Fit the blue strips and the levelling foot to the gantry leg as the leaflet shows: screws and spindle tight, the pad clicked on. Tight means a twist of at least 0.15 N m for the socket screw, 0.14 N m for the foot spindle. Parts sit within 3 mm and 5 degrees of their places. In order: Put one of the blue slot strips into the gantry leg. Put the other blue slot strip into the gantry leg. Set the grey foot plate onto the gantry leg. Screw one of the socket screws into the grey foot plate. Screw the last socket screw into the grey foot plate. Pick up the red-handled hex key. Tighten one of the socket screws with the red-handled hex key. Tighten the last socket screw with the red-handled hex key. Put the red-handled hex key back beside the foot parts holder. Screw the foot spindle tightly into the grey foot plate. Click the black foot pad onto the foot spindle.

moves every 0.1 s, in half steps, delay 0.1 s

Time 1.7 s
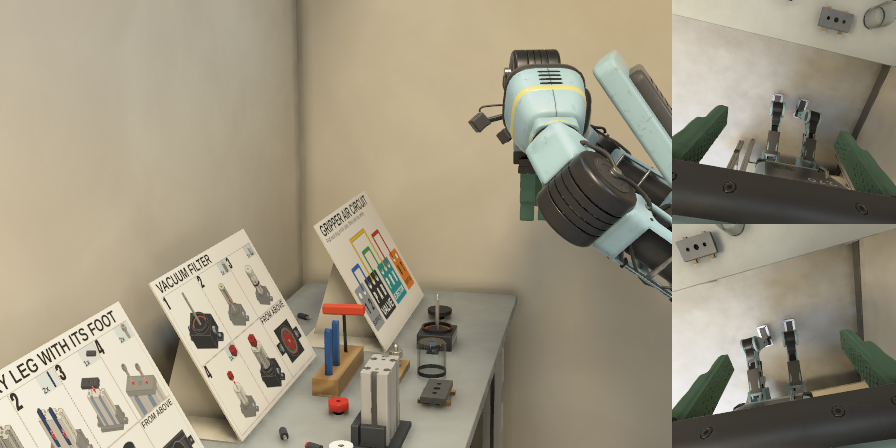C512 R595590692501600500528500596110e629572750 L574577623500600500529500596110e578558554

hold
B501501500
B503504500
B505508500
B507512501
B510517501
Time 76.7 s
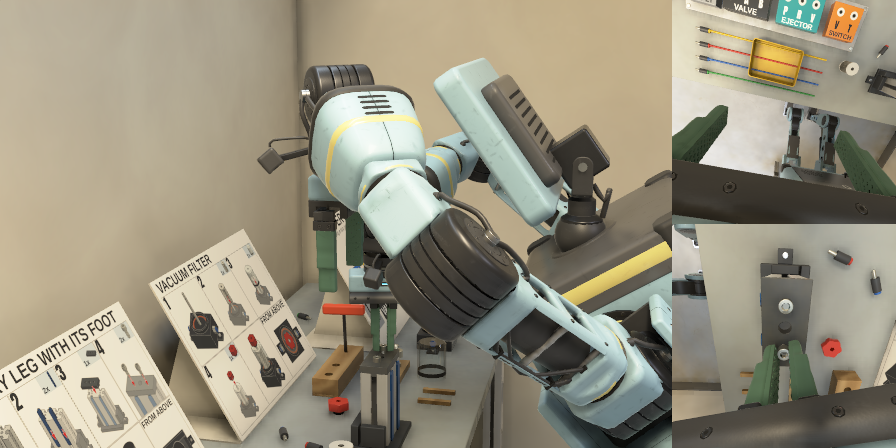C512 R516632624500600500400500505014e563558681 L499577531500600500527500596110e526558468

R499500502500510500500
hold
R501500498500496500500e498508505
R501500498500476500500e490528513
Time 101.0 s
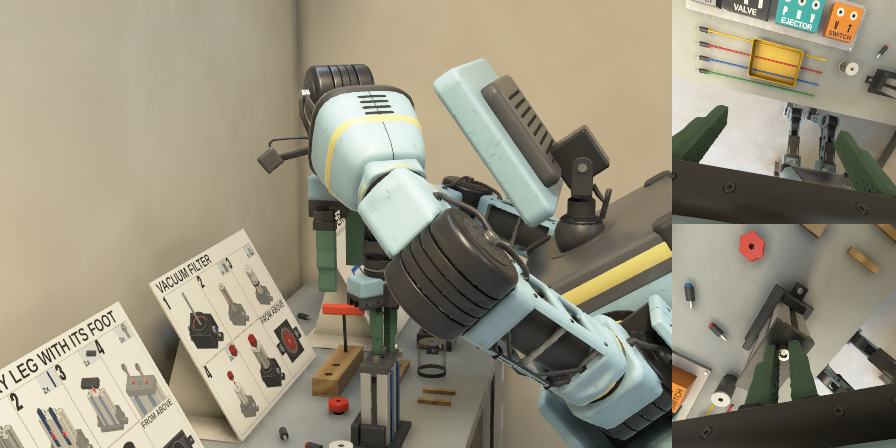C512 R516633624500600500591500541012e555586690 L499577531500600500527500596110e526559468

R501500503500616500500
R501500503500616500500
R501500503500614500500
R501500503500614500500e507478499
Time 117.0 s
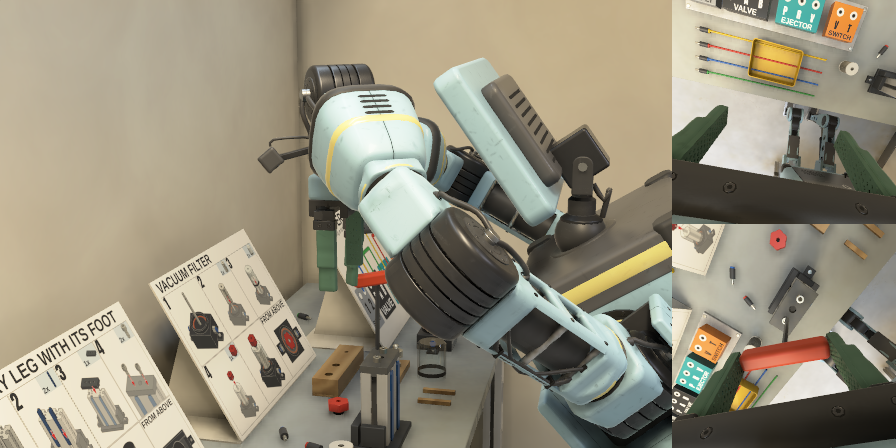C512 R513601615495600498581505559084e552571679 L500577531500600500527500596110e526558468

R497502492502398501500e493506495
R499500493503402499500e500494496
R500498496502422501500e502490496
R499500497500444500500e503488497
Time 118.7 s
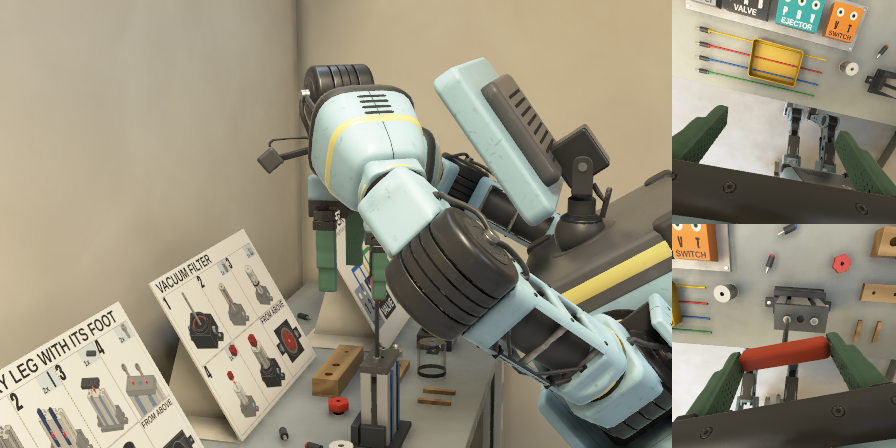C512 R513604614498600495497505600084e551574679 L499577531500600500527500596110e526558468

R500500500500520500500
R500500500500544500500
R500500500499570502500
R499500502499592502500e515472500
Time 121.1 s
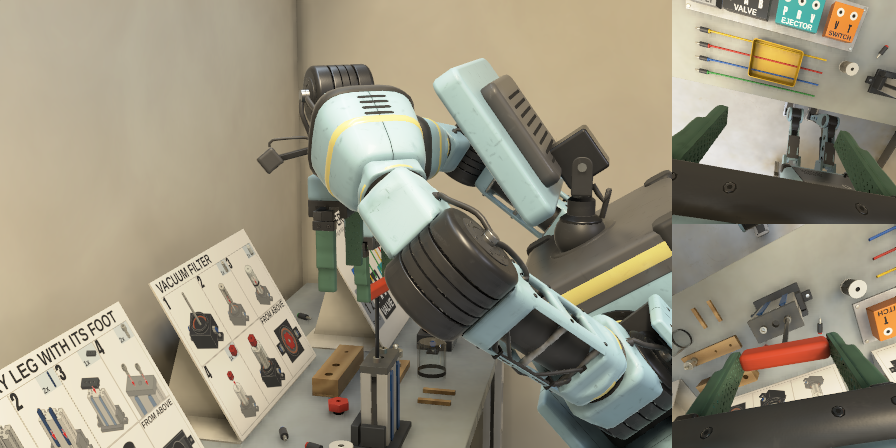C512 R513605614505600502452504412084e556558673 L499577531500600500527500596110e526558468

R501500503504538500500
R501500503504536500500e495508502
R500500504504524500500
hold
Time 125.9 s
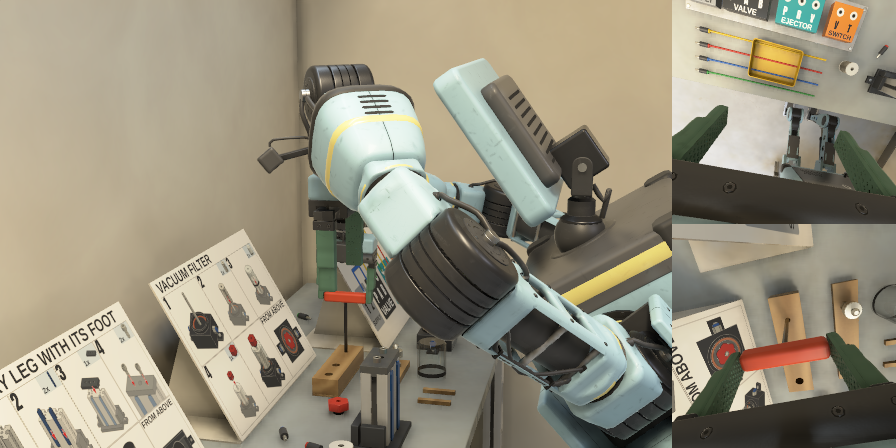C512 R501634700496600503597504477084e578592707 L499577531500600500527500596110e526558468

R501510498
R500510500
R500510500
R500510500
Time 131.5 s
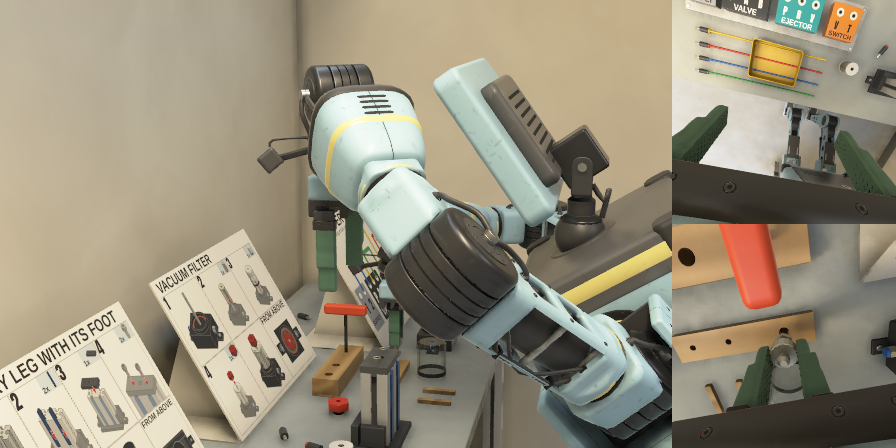C512 R525651693499600500521500598026e599600715 L499577531500600500527500596110e526558468

R496404481500472500500e481466494
R494410464501468498500e472464490
R493422447501468498500
R490438428500470500500
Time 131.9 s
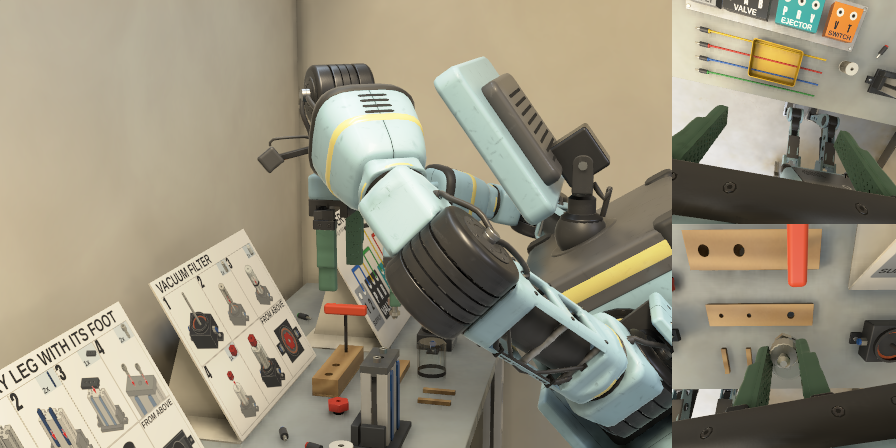C512 R524631689500600500501500600026e595593714 L500577531500600500527500596110e526558468

R486456413500470500500
R485478406500468500500
R486492404500468500500
R486500402498470499500e444486473
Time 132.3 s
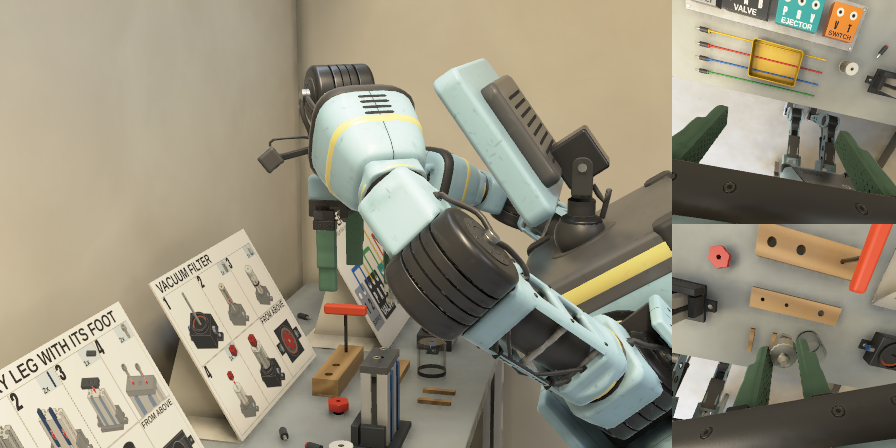C512 R522621671500600500477500597026e584588709 L500577531500600500527500596110e526558468

R485504401498470499500e442482468
R485506401500468500500e438484462
R487506400500468500500e439490460
R487504400500470500500e436490452
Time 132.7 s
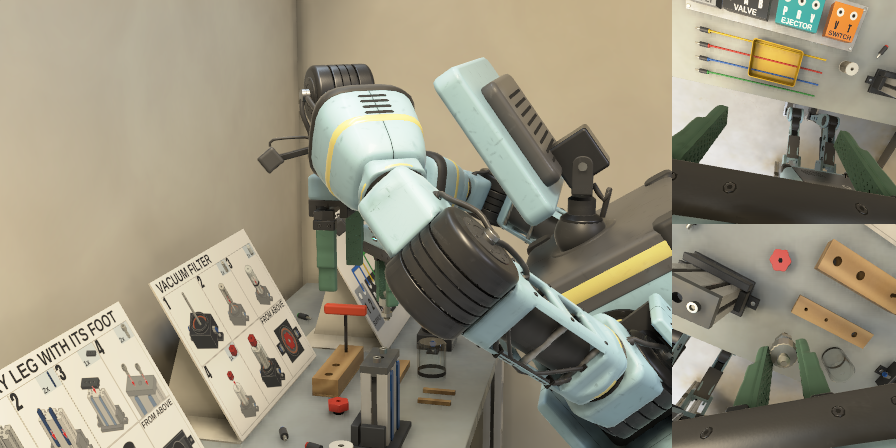C512 R519621649500600500454500589026e571584702 L499577531500600500527500596110e526558468

R486504404499470502500e438492448
R487504411497468501500e446492450
R489502421498470499500
R491502441500476500500
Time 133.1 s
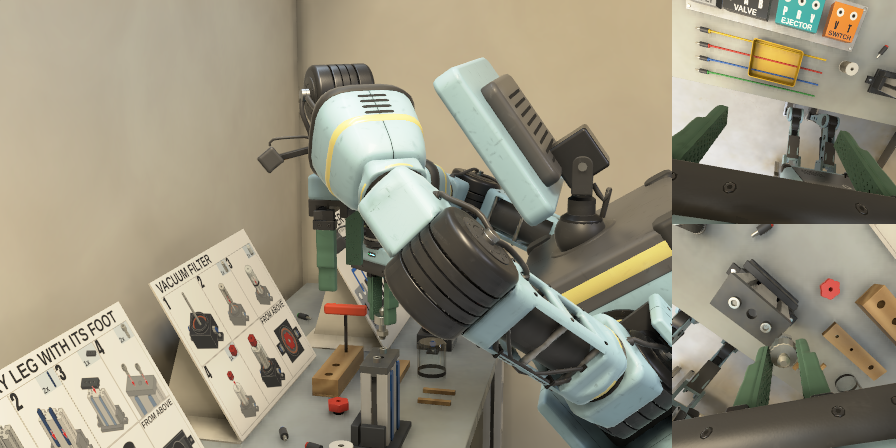C512 R516622628500600500434500575026e557582691 L499577531500600500527500596110e526558468

R493502462500484500500
R497500481500492500500
hold
hold
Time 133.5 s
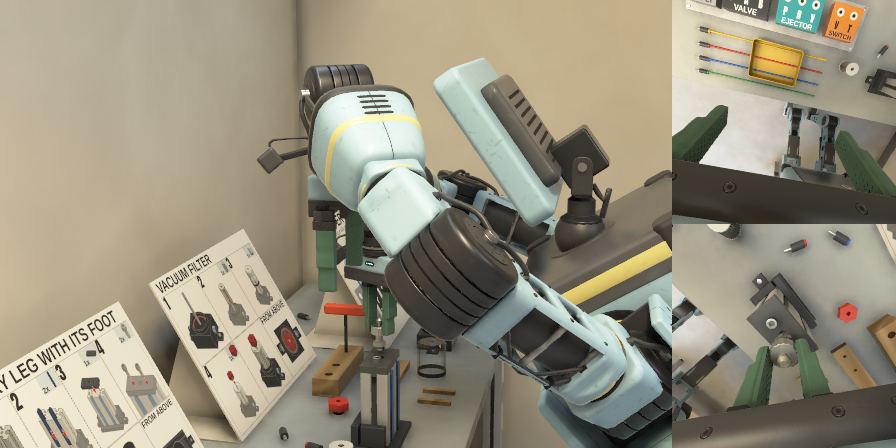C512 R514623619500600500425500566026e551582684 L499577531500600500527500596110e526558468

hold
hold
R499504502
R498508504
R501510503
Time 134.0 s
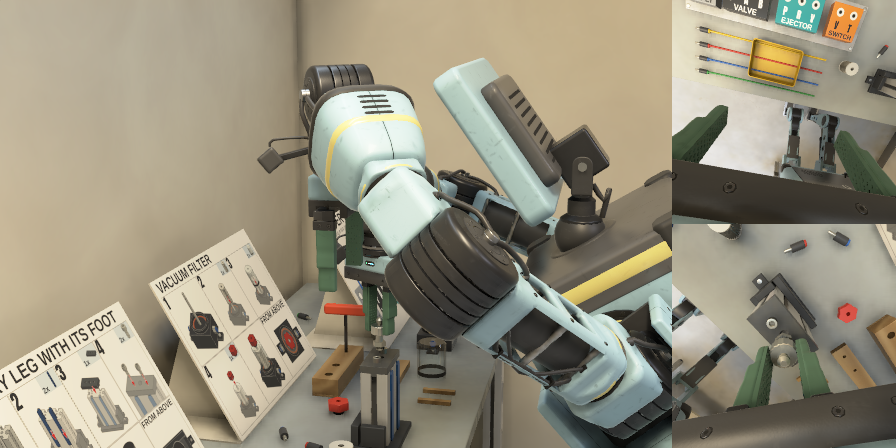C512 R514623619500600500425500566026e551582684 L499577531500600500527500596110e526558468

R502510501
R500510500
R500510500
R500510500
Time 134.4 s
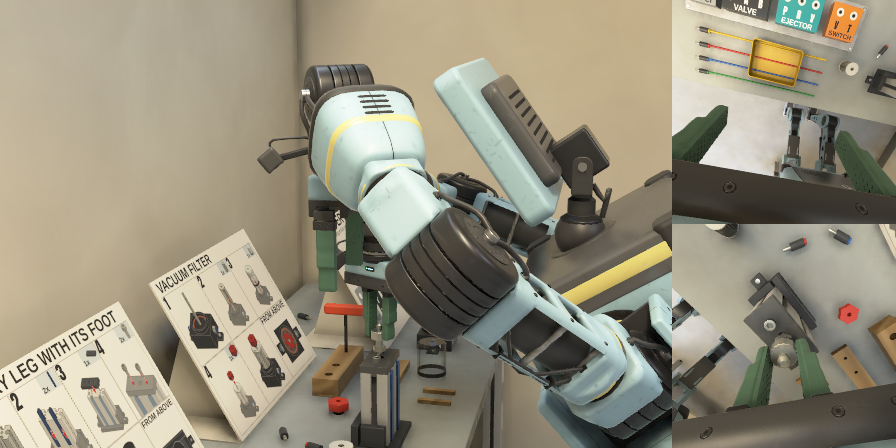C512 R514625619500600500425500566026e551584685 L499577531500600500527500596110e526558468

R499510502
R500500500500500500500
hold
hold
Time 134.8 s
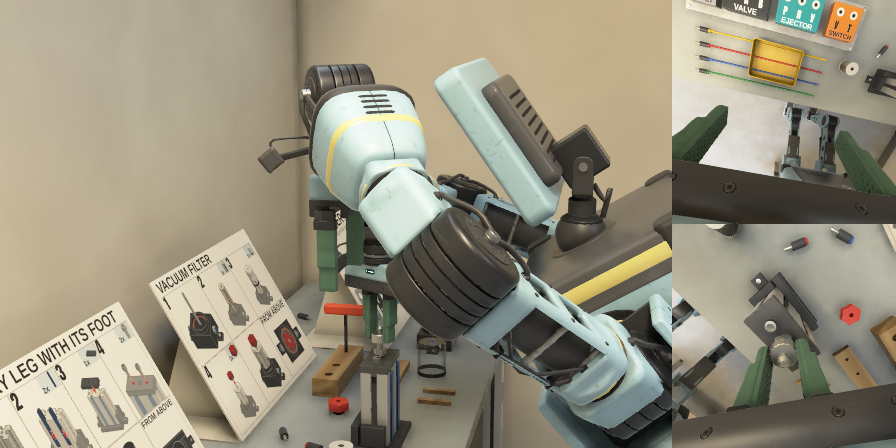C512 R514626619500600500425501566026e551584685 L500577531500600500527500596110e526558468

hold
hold
hold
R497500501499522502500
R499500502499548502500
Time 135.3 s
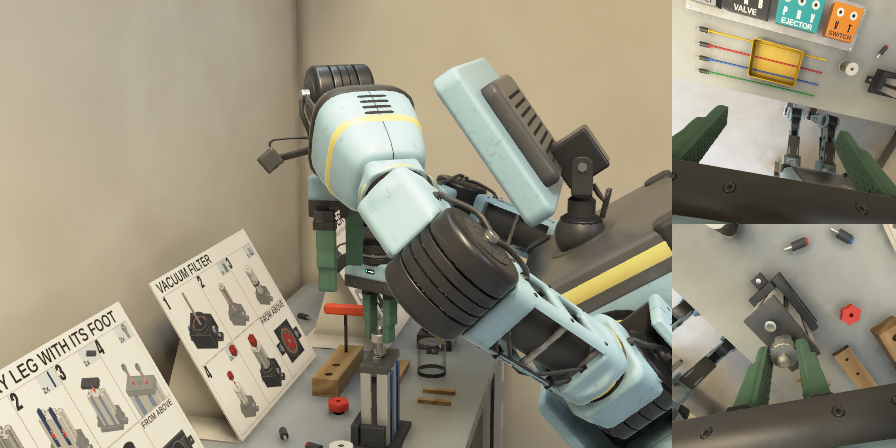C512 R514626619500600500427501568026e551584685 L499577531500600500527500596110e526558468

R499500502499578502500
R499500502500602500500e505480498
R499500502500614500500
R499500502499616502500e509476500
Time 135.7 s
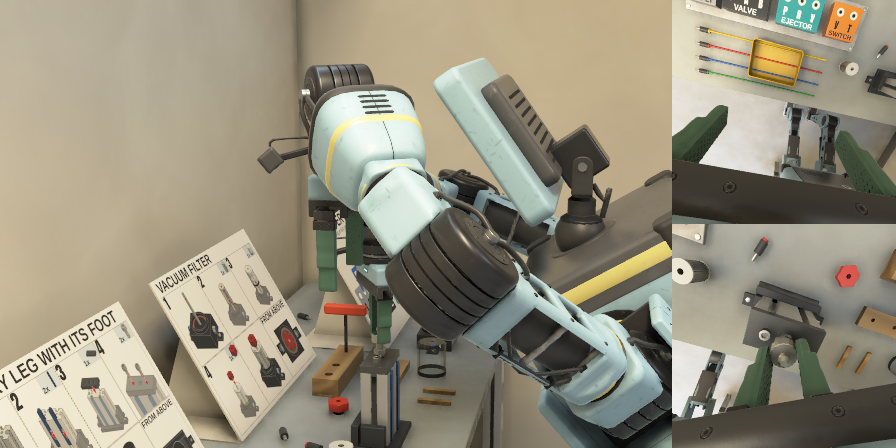C512 R514626619500600500482500598026e552582685 L500577531500600500527500596110e526558468

R499500502500616500500
R499500502500614500500
R499500502499614502500e510474498
R499500502497616501500
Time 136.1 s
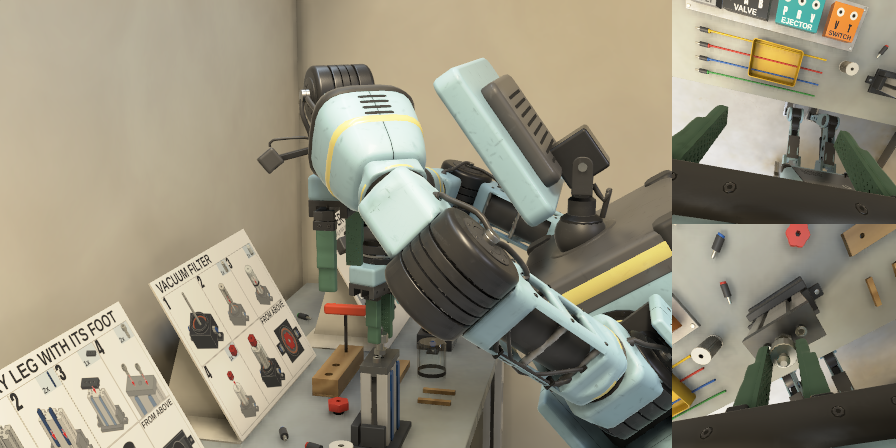C512 R514626619500600500564500576026e553578684 L499577531500600500527500596110e526558468

R499500502497616501500
R499500502499616502500e510476498
R499500502499616502500
R499500502499614502500e511472494
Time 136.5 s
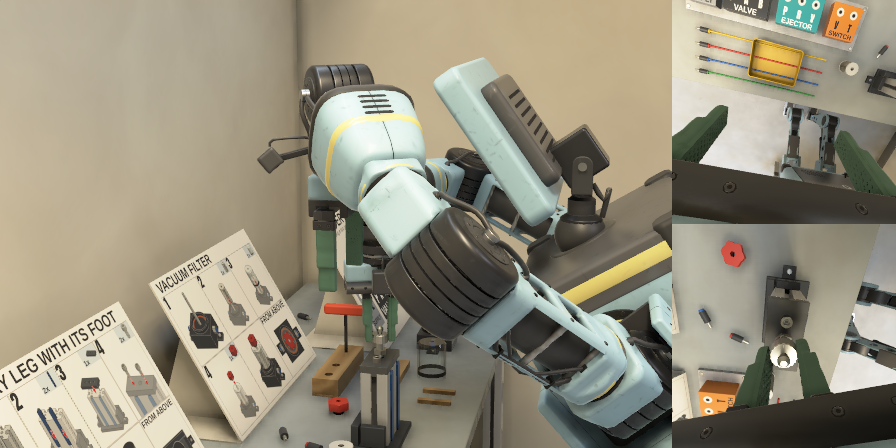C512 R514626619500600500600500498026e555572684 L499577531500600500527500596110e526558468

R499500502499614502500
R499500502499616502500e512470492
R501500503499616502500
R501500503500614500500
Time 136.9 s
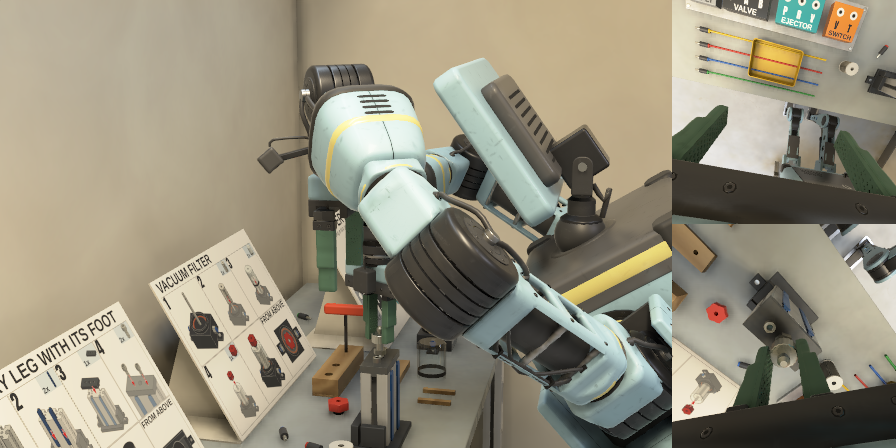C512 R514626619500600499562500422026e557566682 L500577531500600500527500596110e526558468

R498500504500614500500e512470488
R498500504500616500500
R498500504500616500500
R498500504499614502500e514466484
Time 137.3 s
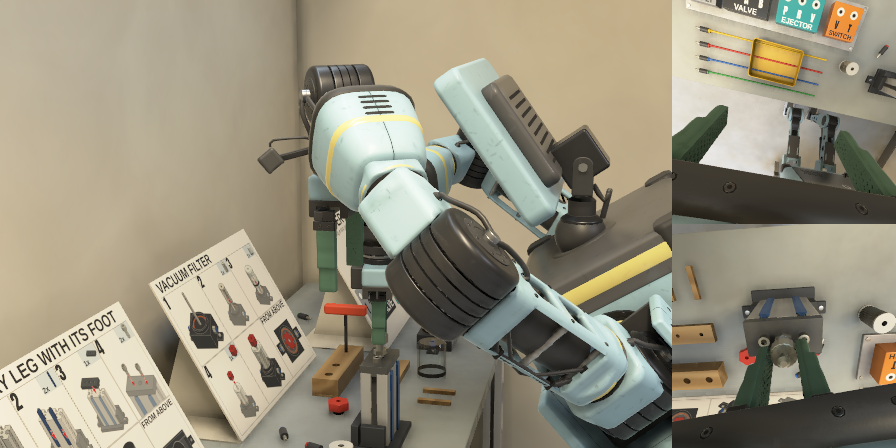C512 R514626619500600500479500402026e560560680 L500577531500600500527500596110e526558468

R498500504499614502500
R498500504499616502500
R498500504499614502500e517464477
R498500504499610502500
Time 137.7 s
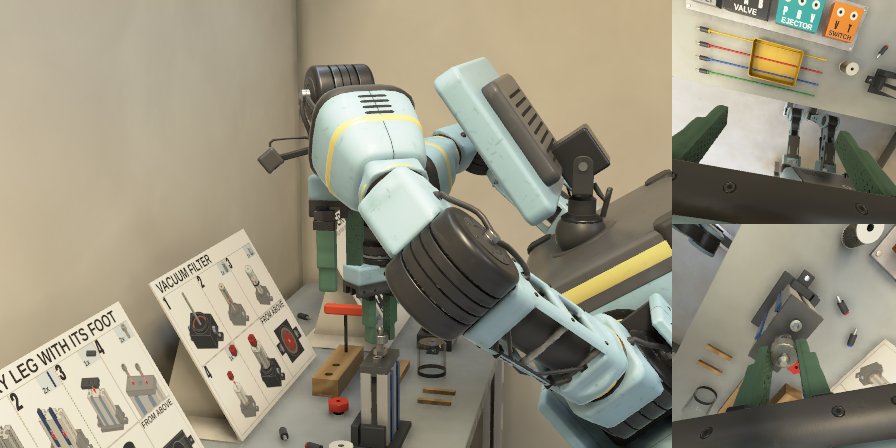C512 R514626619500600500411500454026e562554676 L500577531500600500527500596110e526558468

R498500504499590502500e508488492
R498500505499560502514e499508508
R498500505499532502509
hold
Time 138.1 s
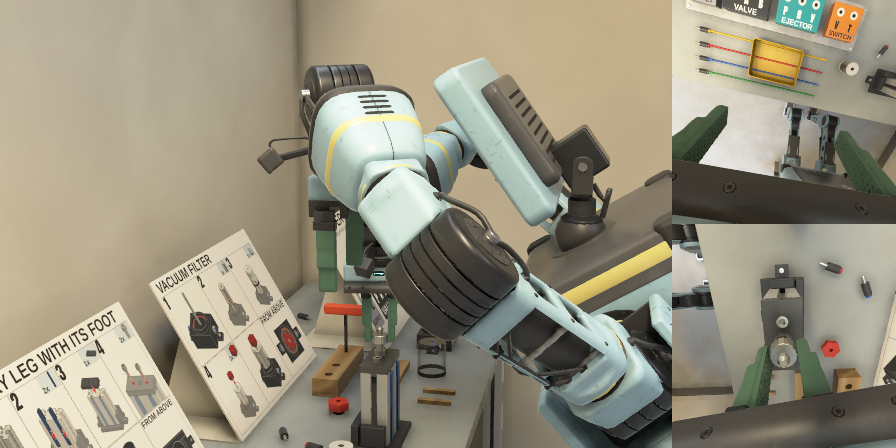C512 R514626619500600500401500511034e564550673 L499577531500600500527500596110e526558468

hold
R501500498502496501500e496508505
R501500498500478500500e487528518
R501502498500452500500e479550532
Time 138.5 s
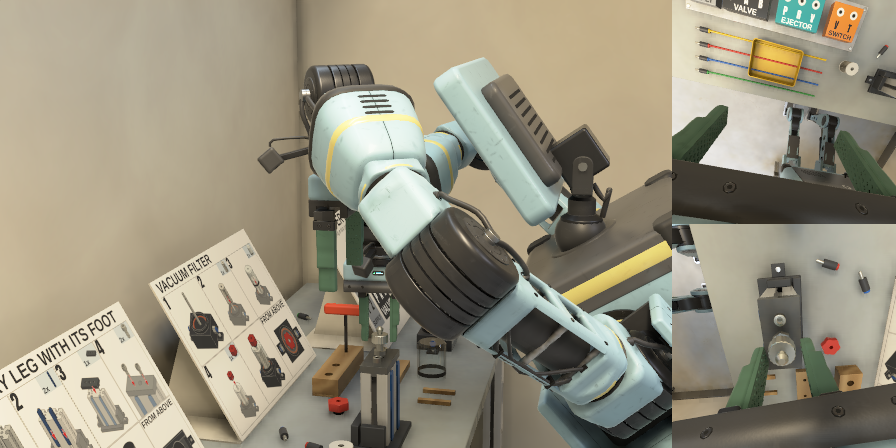C512 R514626619500600500400500509035e564551674 L500577531500600500527500596110e526558468

R500502500500422500500e474564534
R501500498501398498500
R498500499500388500500
R498500499502386501500
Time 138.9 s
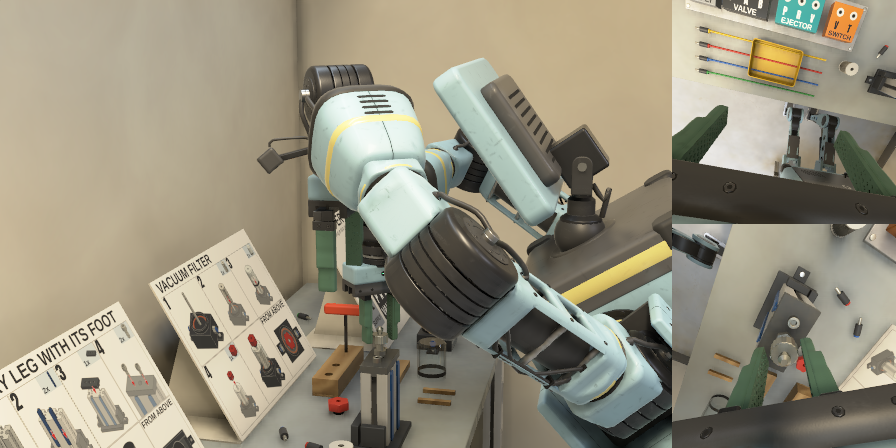C512 R514626619500600500415500448035e559562681 L499577531500600500527500596110e526558468

R500500500502386501500
R501500498501386498500e492522508
R501502498501384498500
R501500498500384500500
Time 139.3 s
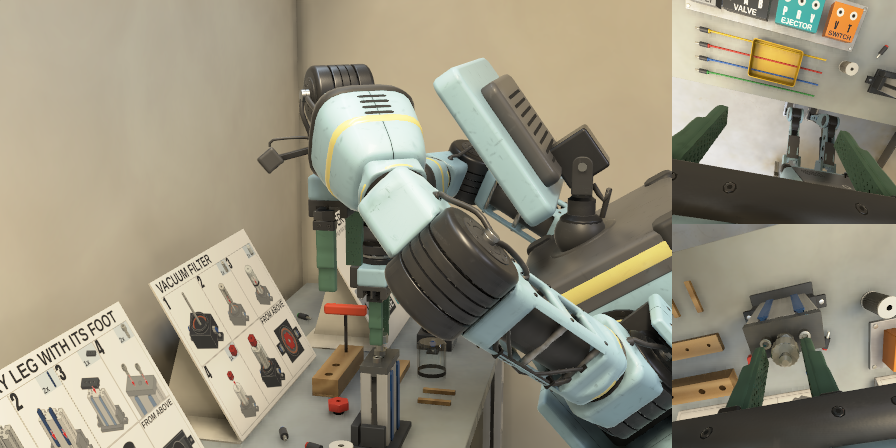C512 R514626619500600500475500403035e557569683 L499577531500600500527500596110e526558468

R502500501502386501500
R500500500502386501500e494518504
R500502500500384500500
R500500500500386500500
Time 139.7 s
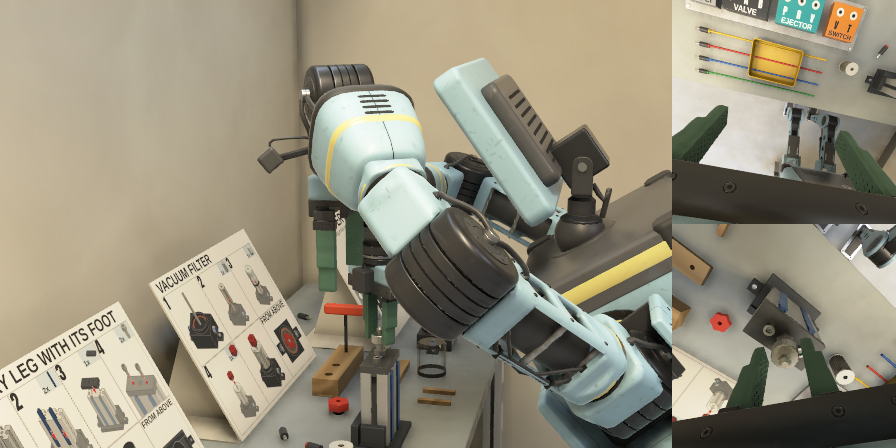C512 R514626619500600500568500426035e555574684 L499577531500600500527500596110e526558468

R500500500503386499500
R500500500503384499500e492516499
R500500500500386500500
R500500500500386500500
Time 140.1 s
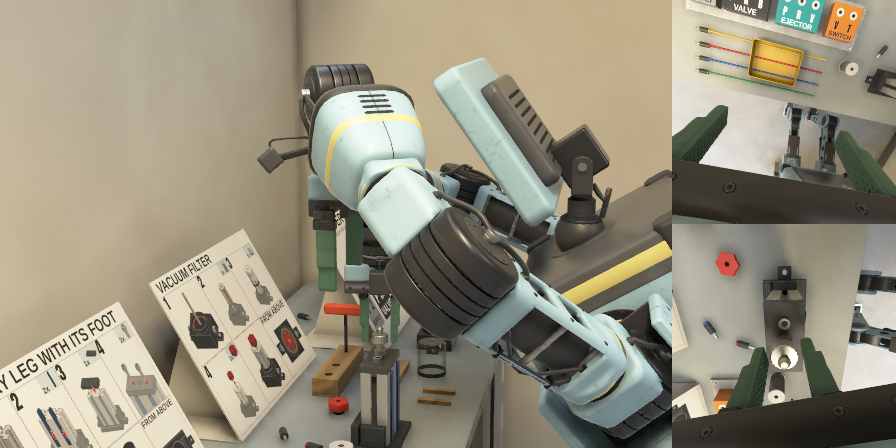C512 R514626619500600500600500506035e553579685 L499577531500600500527500596110e526558468

R500502500502386501500e494518499
R500500500503384499500
R501498498501384498500
R500500500500386500500e496516500
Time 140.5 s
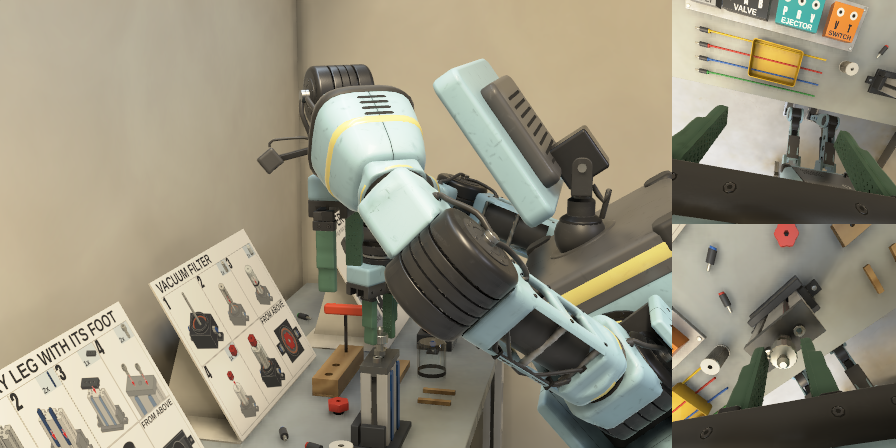C512 R514626619500600500559500581035e552584685 L499577531500600500527500596110e526559468

R500502500502386501500
R500500500502384501500
R499500497500384500500e495514498
R500500500503390499500
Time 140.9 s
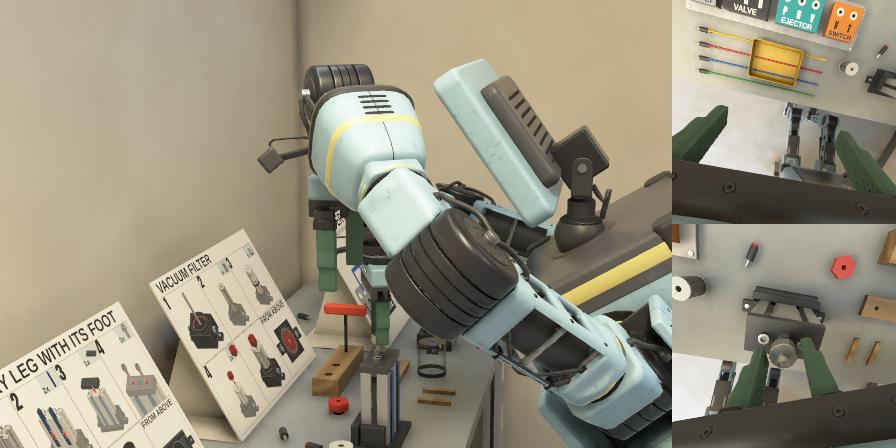C512 R514626619499600499475500597035e550588685 L499577531500600500527500596110e526559468

R500500500502414501500
R500500500500440500466
R500500500500468500500
hold
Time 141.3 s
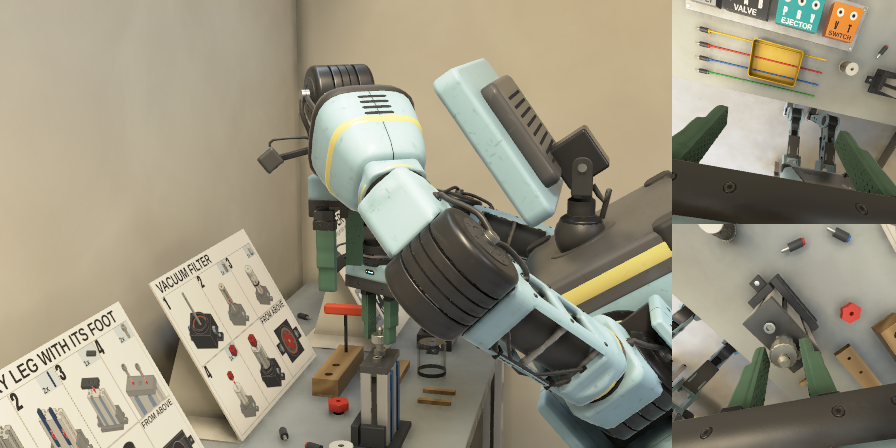C512 R514626619500600500426500567026e550590685 L499577531500600500527500596110e526558468

hold
hold
R500500500500500500500
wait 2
R500502500500522500500
R500502500500548500500
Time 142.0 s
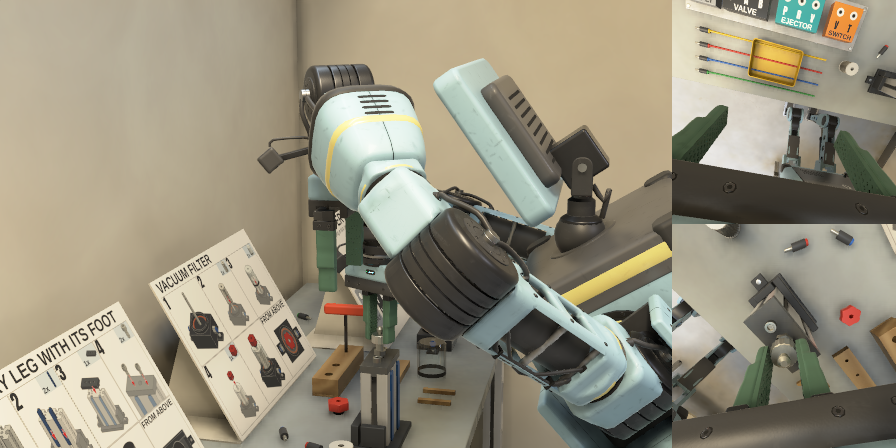C512 R514626619500600500426500568025e550591685 L499577531500600500527500596110e526558468

R500502500500578500500e505484502
R500502500500602500500
R500502500498612499500
R499502502498614499500
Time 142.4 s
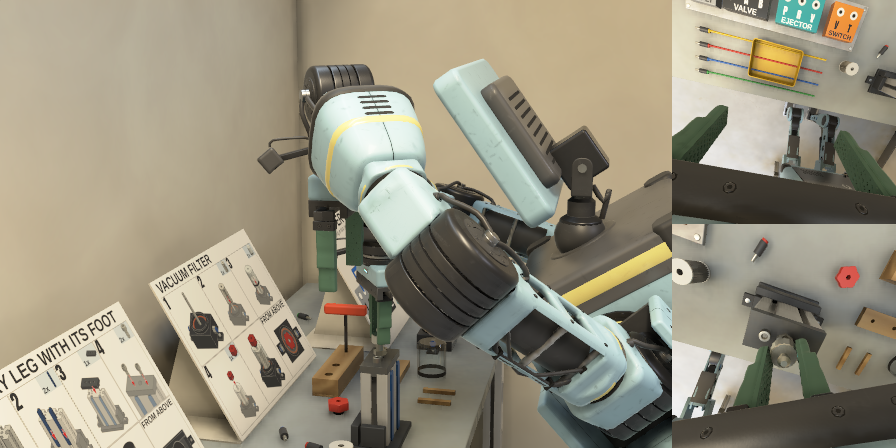C512 R514626619500600500482500598025e550588685 L500577531500600500527500596110e526559468

R499502502498616499500e506480501
R499502502497614501500
R499502502497614501500
R499502502497614501500e509482504
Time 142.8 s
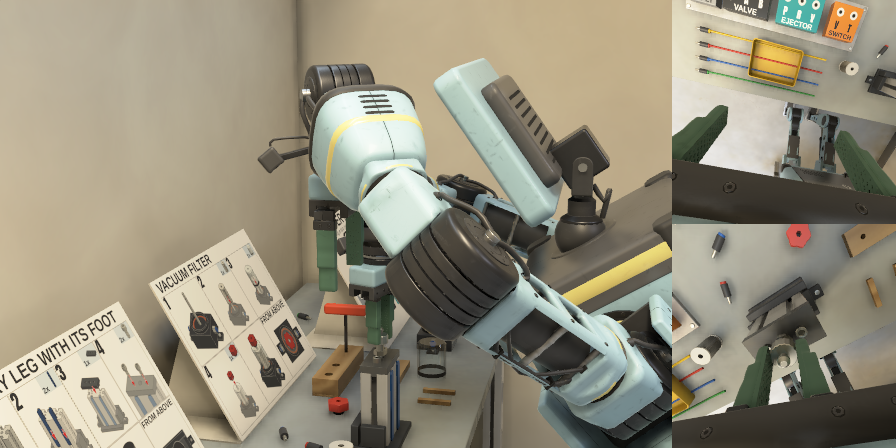C512 R514626619500600500555500583025e551584685 L500577531500600500527500596110e526558468

R499502502497616501500
R499502502499616502500
R499502502499614502500e507480499
R499502502499614502500
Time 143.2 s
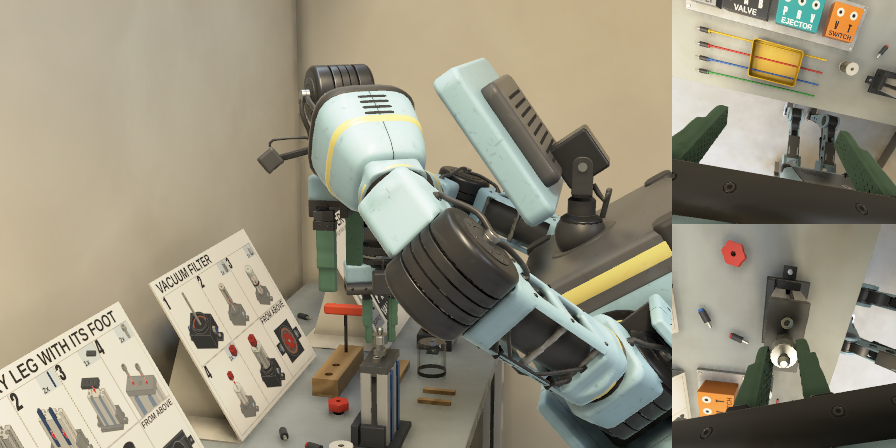C512 R514627619500600500600500499025e552581685 L499577531500600500527500596110e526558468

R499502502499614502500e509478500
R499502502499614502500
R499502502499614502500
R499502502499614502500e512474499
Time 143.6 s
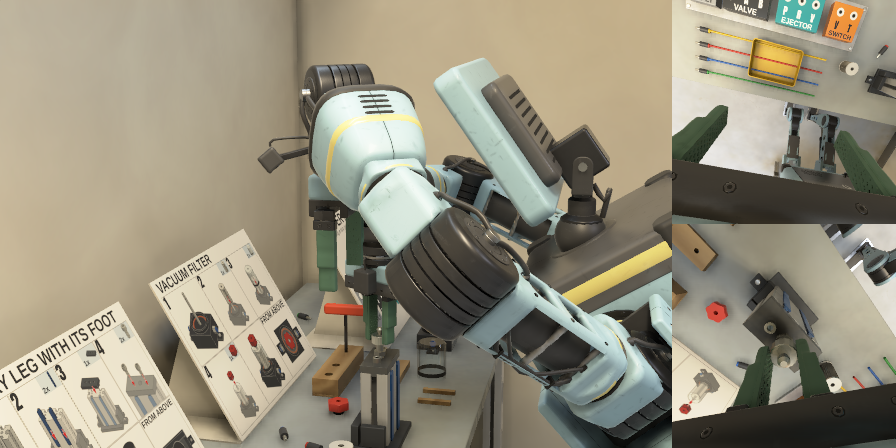C512 R514627619500600500564500423025e554576684 L500577531500600500527500596110e526558468

R499502502499616502500
R499502502500616500500
R499502502500614500500e510474493
R499502502499614502500
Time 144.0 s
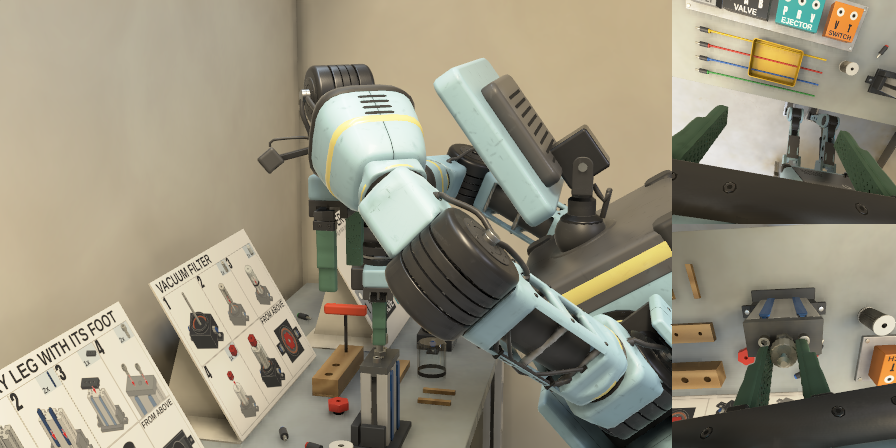C512 R514627619500600500481500402025e556571683 L500577531500600500527500596110e526558468

R499502502499614502500
R498502504497614501500e512472492
R498502504497614501500
R498502504499610502500
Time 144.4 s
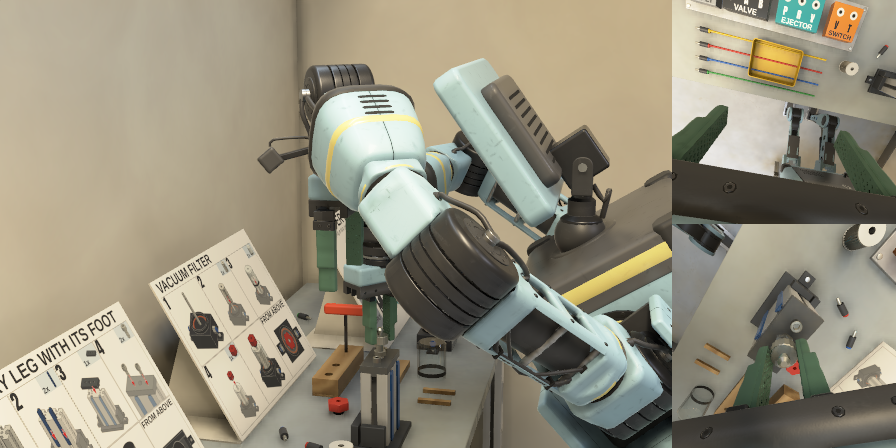C512 R514627619500600500413500451025e558564681 L500577531500600500527500596110e526558468

R498502504499588502500e503494499
R498502504499560502514
R498502504499532502509e499504502
hold
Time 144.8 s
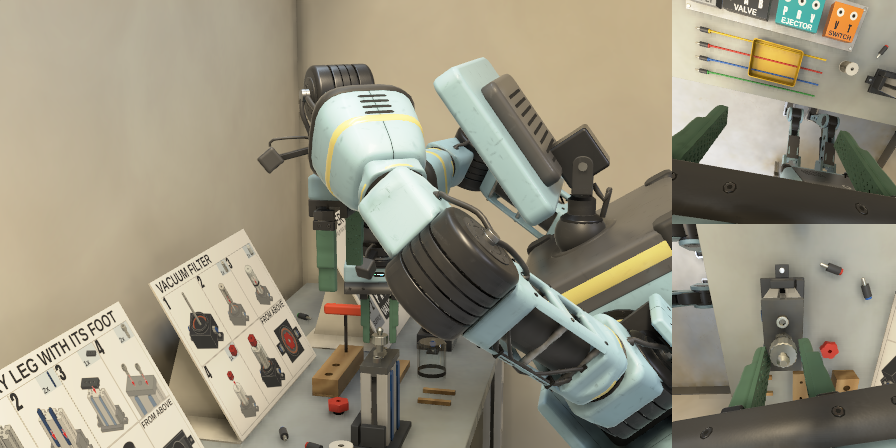C512 R514627619500600500400500508038e559562680 L499577531500600500527500596110e526558468

hold
R501498498500496500500
R501498498500478500500
R500500500500454500500
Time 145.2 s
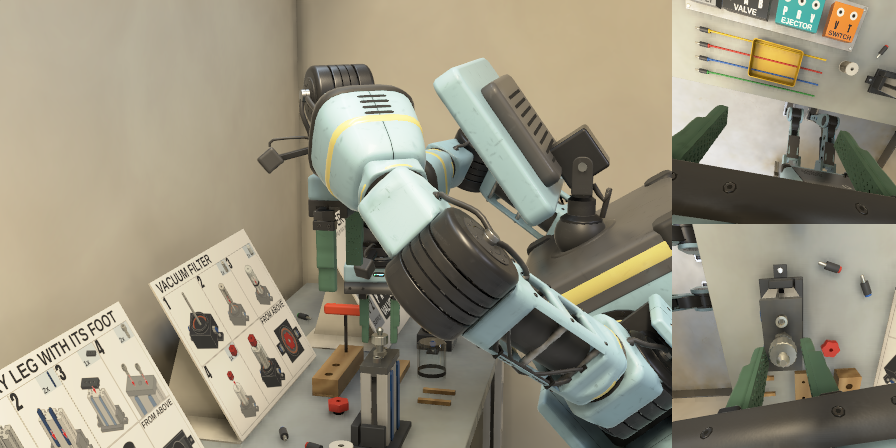C512 R514627619500600500400500507034e559562681 L500577531500600500527500596110e526558468

R500500500500422500500
R500500500503398499500
R500500500502388501500
R500500500500386500500e492524508
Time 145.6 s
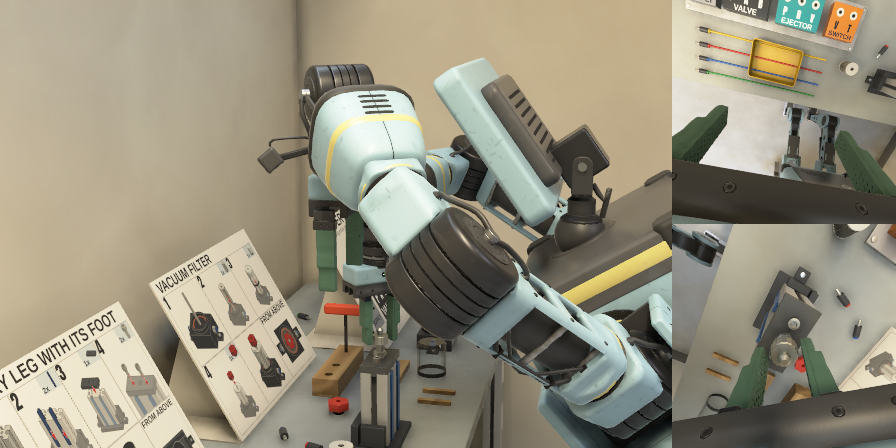C512 R514627619500600500416500446034e557567682 L499577531500600500527500596110e526558468

R500500500500386500500
R499500497502384501500
R500502500502384501500e490522502
R500500500503386499500
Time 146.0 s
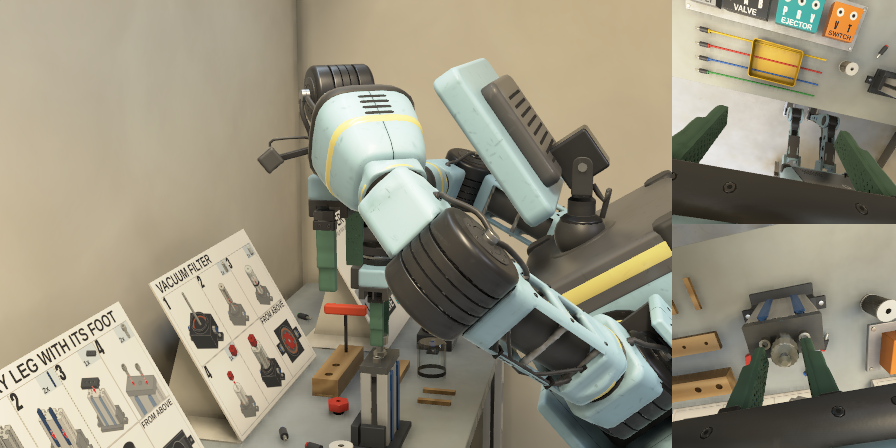C512 R514627619499600500489500401034e555573684 L500577531500600500527500596110e526558468

R500500500501386498500
R500500500500386500500e494522504
R500500500500386500500
R500500500502384501500
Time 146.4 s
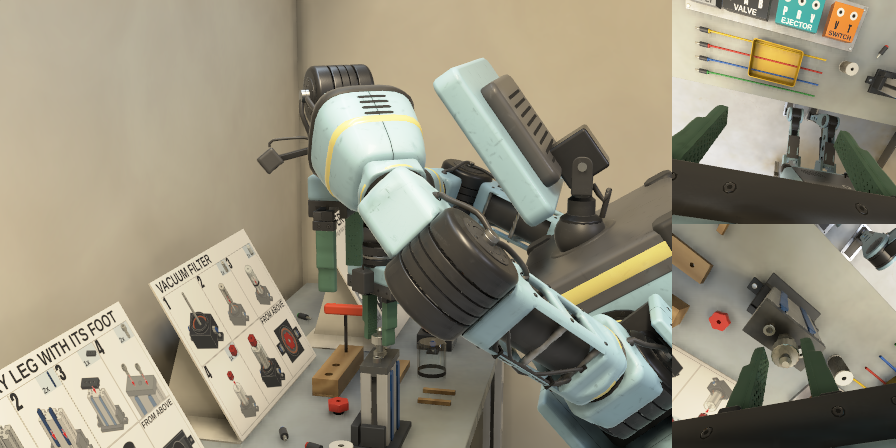C512 R514627619500600500569500428034e554577685 L499577531500600500527500596110e526558468

R500500500502384501500e495518502
R500502500501386498500
R500500500501386498500
R501500498500386500500e497516503
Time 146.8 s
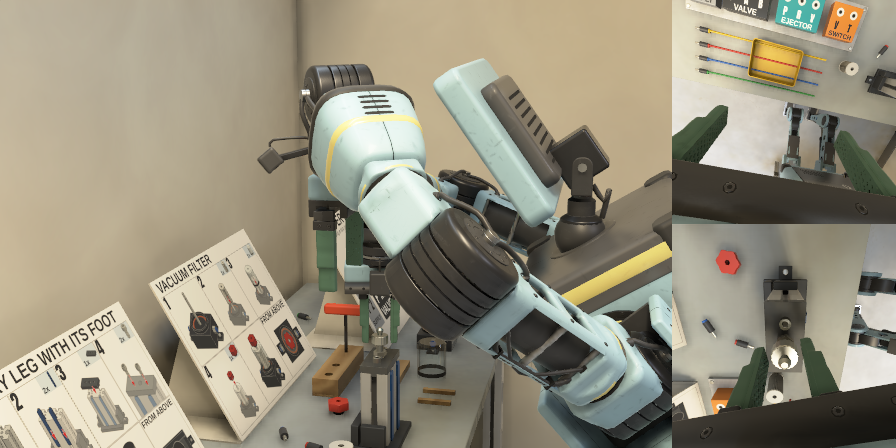C512 R514627619500600500600500508034e552582685 L500577531500600500527500596110e526558468

R501500498502384501500
R500500500502384501500
R500500500500386500500
R500500500501386498500e496516500
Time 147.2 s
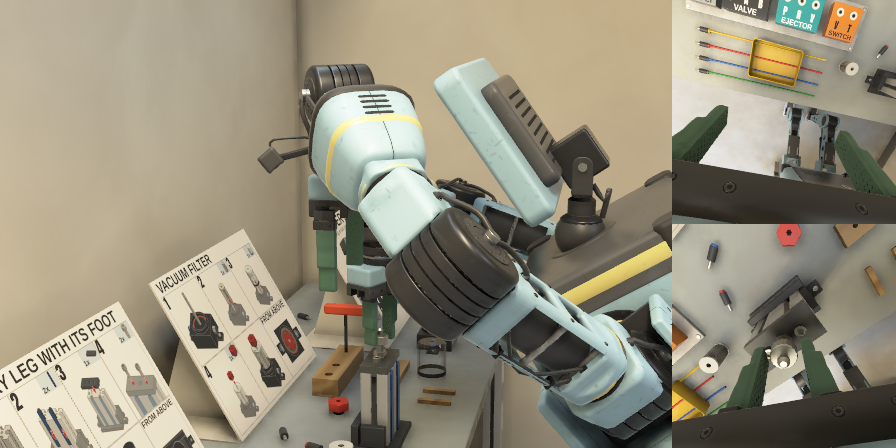C512 R514627619500600500557500582034e551586685 L500577531500600500527500596110e526558468

R500500500502384501500
R498500499502386501500
R500502500502386501500e496512498
R500500500502390501500
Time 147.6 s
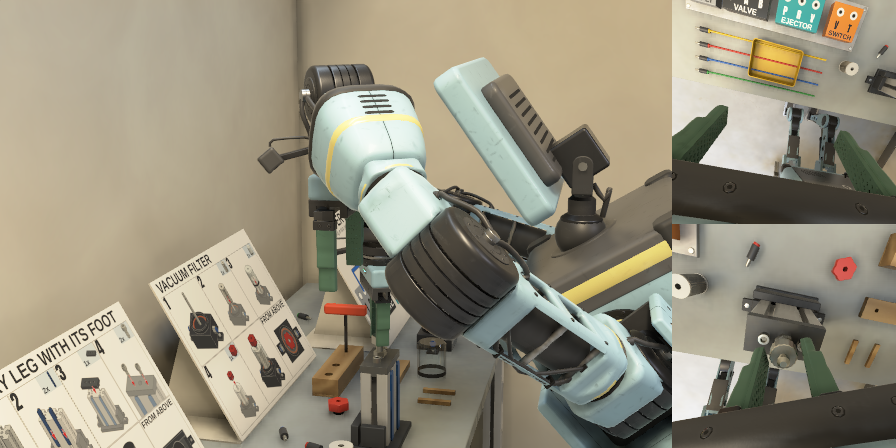C512 R514627619500600500473500596034e550590685 L500577531500600500527500596110e526558468

R500500500502412501500
R501500498501438498466
R500500500501468498500
hold
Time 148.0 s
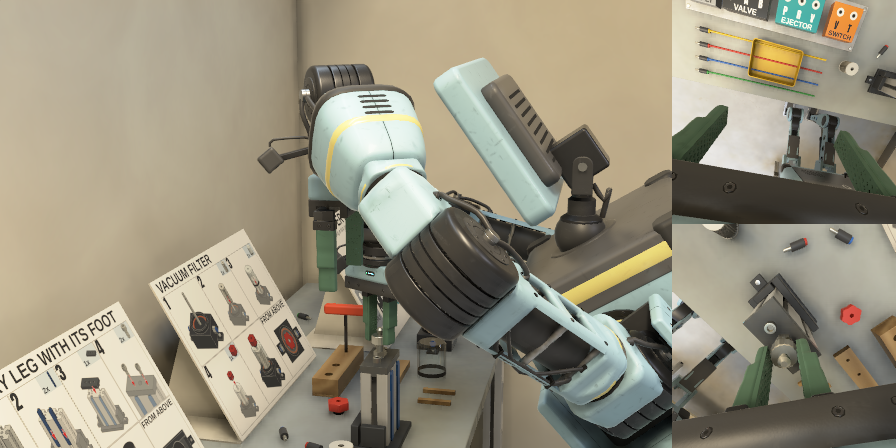C512 R514627619500600500424500565025e549593684 L499577531500600500527500596110e526558468

hold
R500500500500500500500
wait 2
R500500500500522500500
R500500500500548500500e505482502 Le500500500
R500500500500578500500e513460506
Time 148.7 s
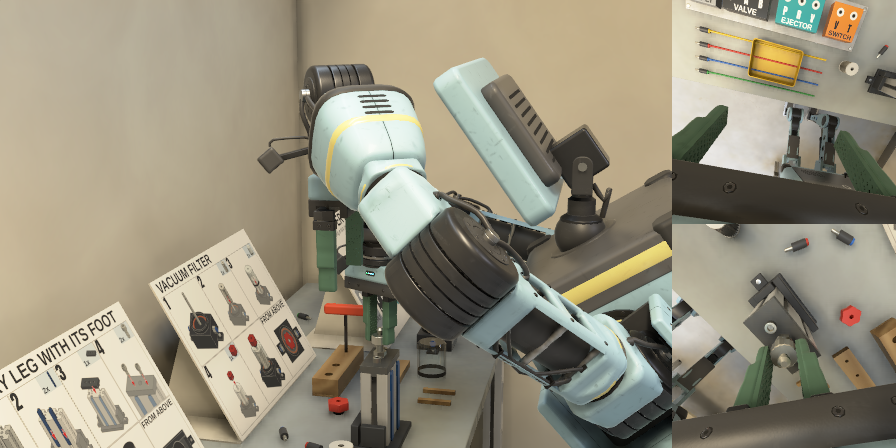C512 R514627619500600500428500569025e549593684 L499577531500600500527500596110e526558468

R499500502500604500500
R499500502500612500500e506478501
R499500502497614501500
R499500502497616501500e508478501
